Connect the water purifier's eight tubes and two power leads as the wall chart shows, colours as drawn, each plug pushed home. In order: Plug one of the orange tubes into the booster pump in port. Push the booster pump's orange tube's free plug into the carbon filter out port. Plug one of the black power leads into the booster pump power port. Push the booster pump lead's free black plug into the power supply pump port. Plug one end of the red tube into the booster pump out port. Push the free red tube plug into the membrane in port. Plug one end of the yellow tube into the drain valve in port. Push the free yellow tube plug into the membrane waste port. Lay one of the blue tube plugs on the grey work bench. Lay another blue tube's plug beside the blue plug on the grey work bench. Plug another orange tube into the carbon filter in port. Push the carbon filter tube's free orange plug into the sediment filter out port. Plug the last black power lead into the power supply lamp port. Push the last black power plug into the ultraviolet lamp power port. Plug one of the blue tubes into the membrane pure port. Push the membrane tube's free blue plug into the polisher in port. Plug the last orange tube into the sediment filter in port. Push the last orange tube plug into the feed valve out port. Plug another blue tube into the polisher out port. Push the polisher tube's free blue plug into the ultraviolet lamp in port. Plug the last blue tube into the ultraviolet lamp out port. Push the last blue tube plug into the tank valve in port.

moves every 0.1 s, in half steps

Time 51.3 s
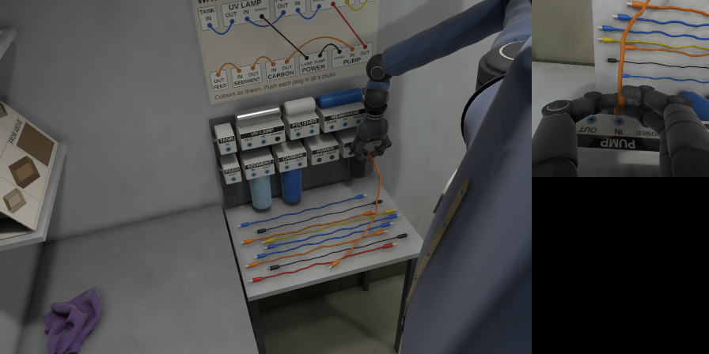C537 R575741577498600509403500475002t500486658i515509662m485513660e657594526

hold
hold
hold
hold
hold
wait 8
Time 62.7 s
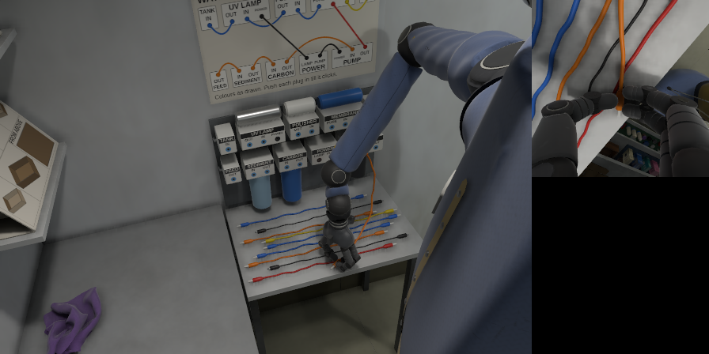C537 R536792500500600499569499427005t500485659i515512660m485513660e597622538

Rt500506497i500496498m500495498
R502494499
R505476497502502499500
R513456494502508499500i500495497
R536446487501528502500t500506497i500494497m500497499
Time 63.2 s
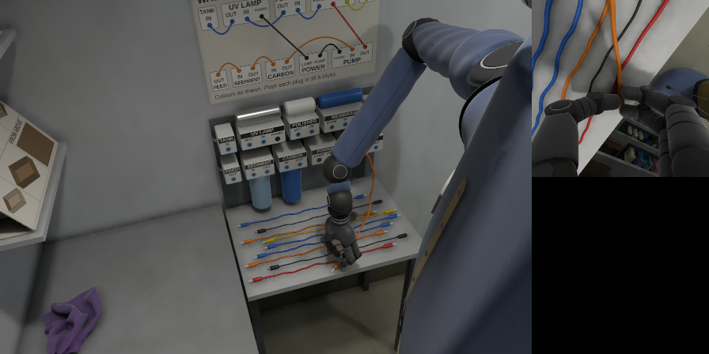C537 R538786499500600500565500424000t500490656i515509658m485509658e600620539

R558450483501552502500t500502499i500497499
R561472492500562500500t500502500i500498500m500498500
R485508502500482500500t500502500i500498500m500498500
Ri500498500m500497500
Rt500502499i500497499
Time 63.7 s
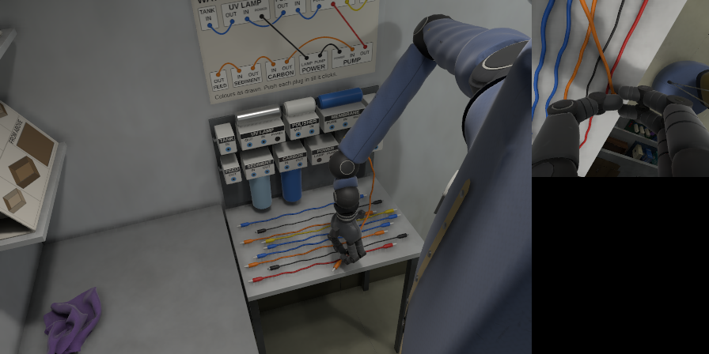C537 R542784498500600500558500418000t500492656i515506658m485507658e606618538

Rt500503499m500497499
Ri500497499
Rt500502499
Rt500497501i500503501m500503501
Rt500490502i500510501m500509501
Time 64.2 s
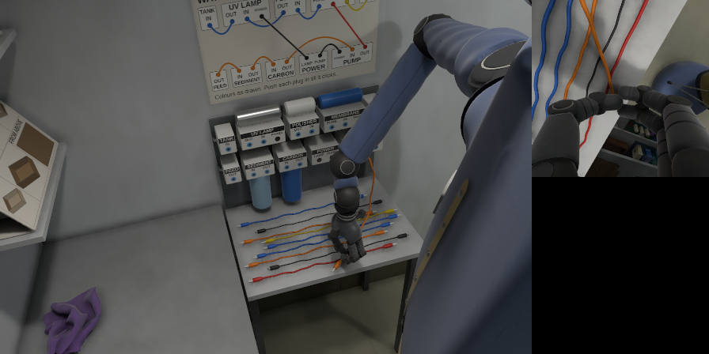C537 R542784498500600500558500419000t500491657i515507659m485507658e607618538

Rt500487503i500512502m500512502
Ri500511501m500510501
Rt500495501i500506501m500506501
hold
hold
